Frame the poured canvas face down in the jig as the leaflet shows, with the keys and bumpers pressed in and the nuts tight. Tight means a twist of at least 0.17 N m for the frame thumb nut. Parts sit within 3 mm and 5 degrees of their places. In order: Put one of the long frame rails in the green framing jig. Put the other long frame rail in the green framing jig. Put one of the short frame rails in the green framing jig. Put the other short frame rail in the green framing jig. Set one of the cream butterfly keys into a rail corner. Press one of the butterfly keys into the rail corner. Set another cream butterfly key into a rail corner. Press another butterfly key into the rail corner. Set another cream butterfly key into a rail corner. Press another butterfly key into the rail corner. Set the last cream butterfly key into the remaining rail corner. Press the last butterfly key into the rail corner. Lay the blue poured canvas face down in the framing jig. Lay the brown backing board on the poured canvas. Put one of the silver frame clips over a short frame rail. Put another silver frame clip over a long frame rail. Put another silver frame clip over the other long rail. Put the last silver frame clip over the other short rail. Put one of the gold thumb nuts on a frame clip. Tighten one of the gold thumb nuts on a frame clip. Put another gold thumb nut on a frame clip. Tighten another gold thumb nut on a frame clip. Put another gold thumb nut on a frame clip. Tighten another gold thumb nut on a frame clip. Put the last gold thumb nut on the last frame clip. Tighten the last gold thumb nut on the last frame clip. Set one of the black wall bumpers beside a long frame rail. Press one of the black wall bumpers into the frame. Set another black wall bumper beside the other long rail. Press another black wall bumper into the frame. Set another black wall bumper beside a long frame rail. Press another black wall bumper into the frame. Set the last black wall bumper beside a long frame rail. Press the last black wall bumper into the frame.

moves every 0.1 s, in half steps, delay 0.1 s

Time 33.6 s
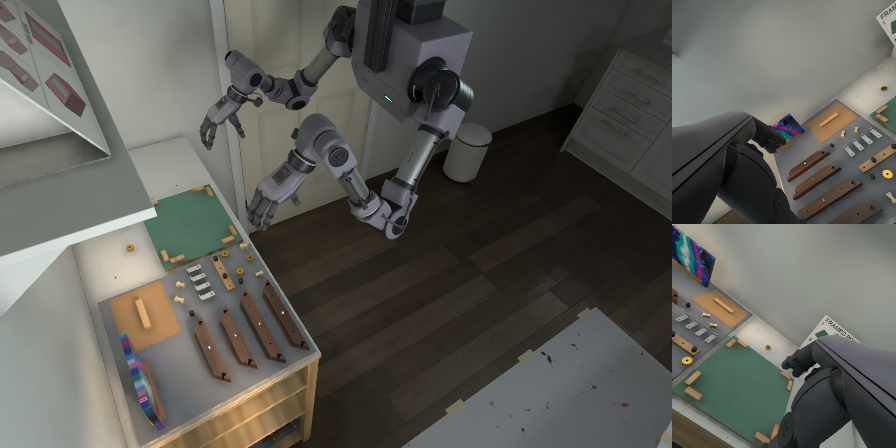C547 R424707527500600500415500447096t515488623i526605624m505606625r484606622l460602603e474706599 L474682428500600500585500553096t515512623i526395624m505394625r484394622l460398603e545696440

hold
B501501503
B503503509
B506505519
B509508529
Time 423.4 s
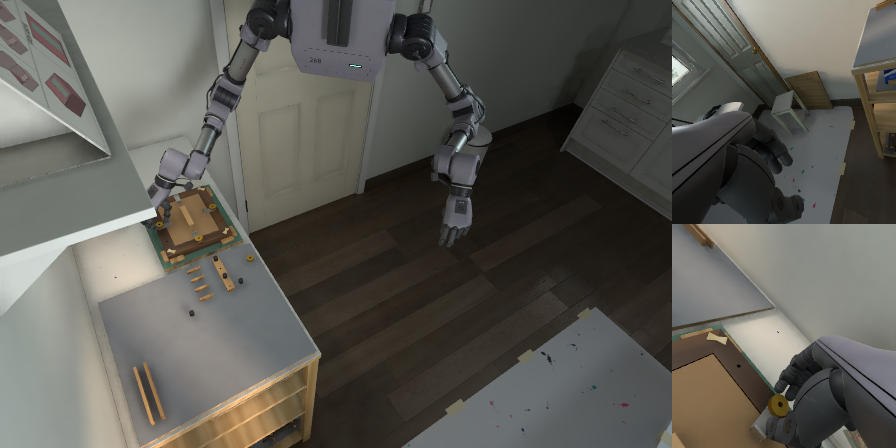C547 R369769489498600497443497418027t514525624i522567625m505567625r488543556l472540551e414703583 L597735461499600500514500599034t515477624i523429625m505429625r489460566l473462560e625690564

R496500502500414498500i500502500m500501500r500498504l500498504
R496500502500418498500r500499505l501498505
R498500498500422498500t500499500r500499505l501498505
R498500498500420498500t501500500i500499500r500499507l500499505
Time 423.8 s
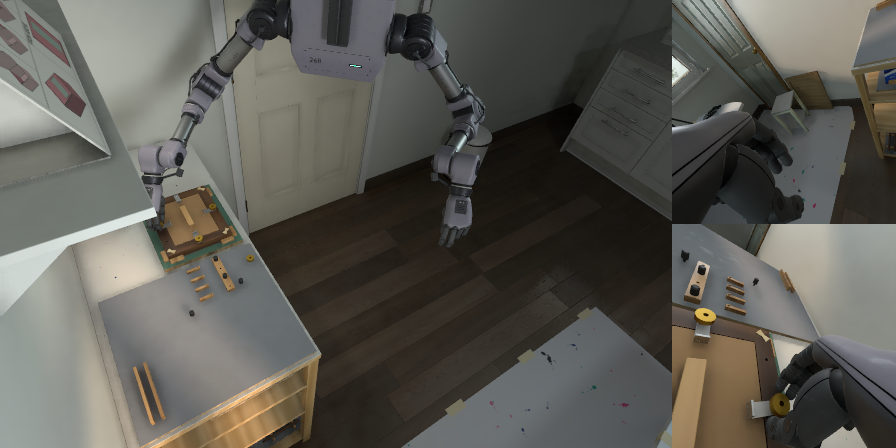C547 R369769490500600497503497400028t514525624i522569625m505568625r488542560l473538555e400693585 L597735461499600500514500599034t515477624i523429625m505429625r489460566l473462560e624690564

R498502498500412498500t501504500i500496500m500496500
R498500498500406498500r500499503
R502496496500430496500i500496500m500496500
R504496498500470496500t500503500i500501500m500501500
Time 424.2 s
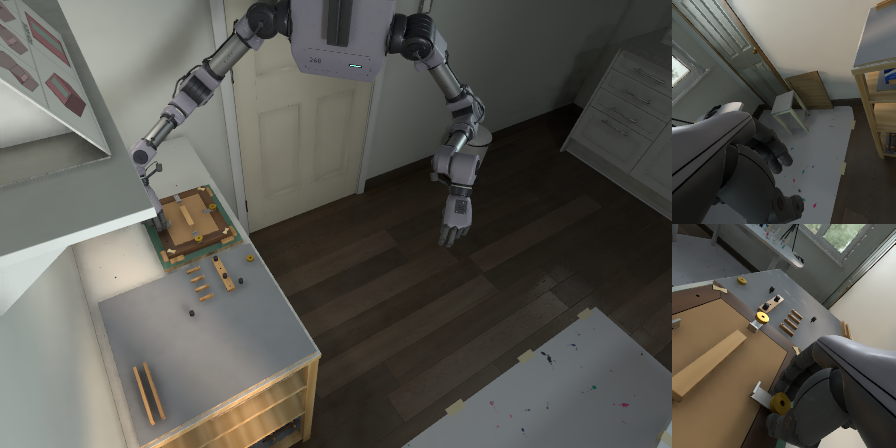C547 R368770489501600497562497421022t515529624i522566625m505565625r489540566l473537559e395689569 L597735461499600500514500599034t515477624i523429625m505429625r489460566l473462560e624690564

R502500502t499500500i500501500m500501500
Rt500504499i500498499m500498499r500500499l500500499
R500500498t501504499r500500497l500500497
R498500498502530500500t501503499i500498500m500498500
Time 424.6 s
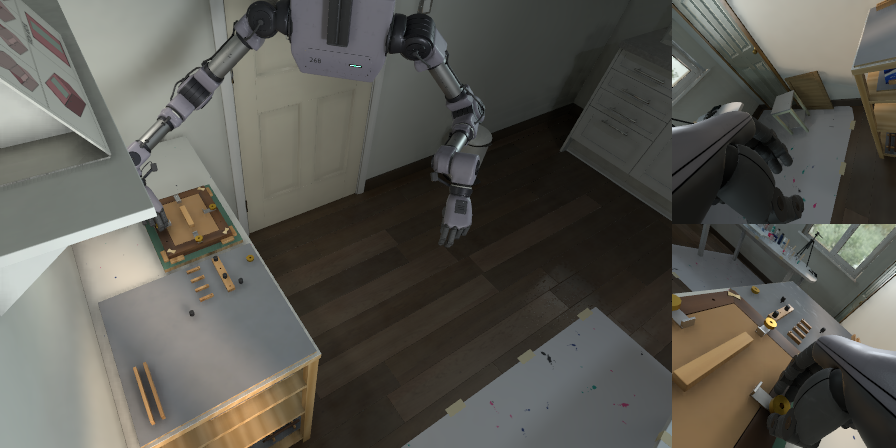C547 R368770490503600497567496426020t515529624i522564625m505565624r489540565l473537559e395689564 L597735461499600500514500599034t515477624i523429625m505429625r489460566l473462560e624690564

R498502498502570502500r500500497l500500498
R500502500500588500500t500504499m500499500r500500497l500501498
R504500500498586500500t500504499i500497499m500498499r500500497
R502500500498580500500t500505499i500496499m500497499r500500497l500501498
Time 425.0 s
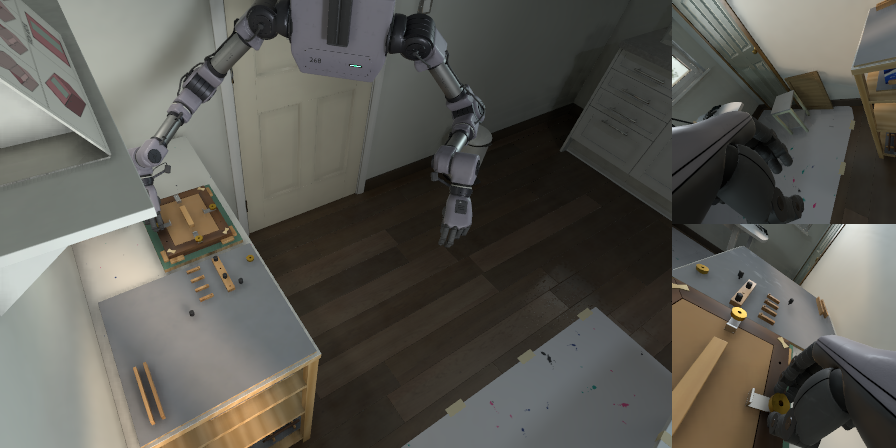C547 R368770489502600498524498403019t515530623i522565625m505564625r489540561l473538555e396690576 L597735461499600500514500599034t515477624i523429625m505429625r489460566l473462560e624690564

R502500500498580500500t501506499m500496499r500501497l500501498
R502500498498582502500t501507498i500496499m500495498l500501498
R502500498498582502500t501508498r500501498l500501498
R500500498498590502500r500501498l500501498
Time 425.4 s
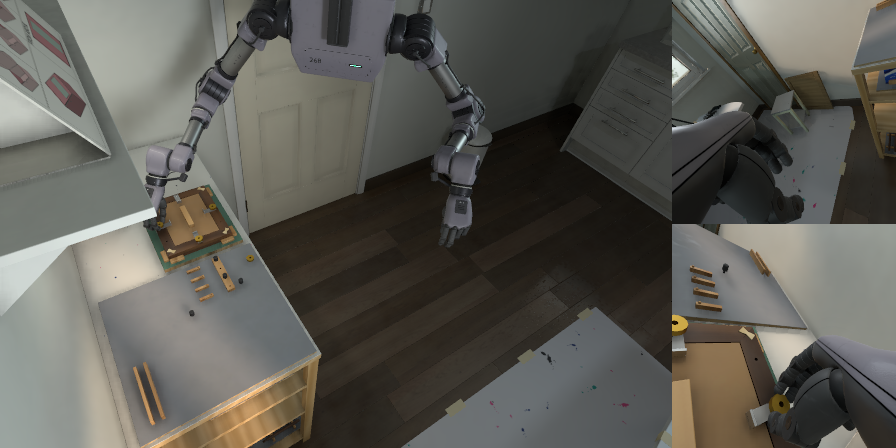C547 R368770489500600497465497406018t515531623i522563625m505564625r488541558l472539553e405697585 L597735461499600500514500599034t515477624i523429625m505429625r489460566l473462560e624690564

R500500496500602502500t501508498i500495499m500494498
R500498496500608502500r500501499
R500498496500610502500
R498498498500612502500
